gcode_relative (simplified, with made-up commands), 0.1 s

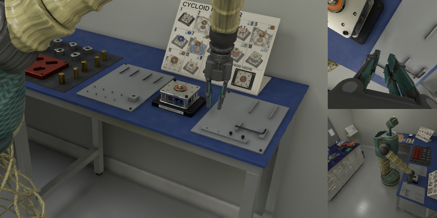R 664 -389 80, 1 1 -100, 52 -85 0, 23. Base. Camera -329 -1062 722, 64 58 -50, 69 -72 5

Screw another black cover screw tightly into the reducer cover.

G91 G1 X-5.7 Y-19.6 Z-5.4 A0.1 B0.2 C2.0 S22.5
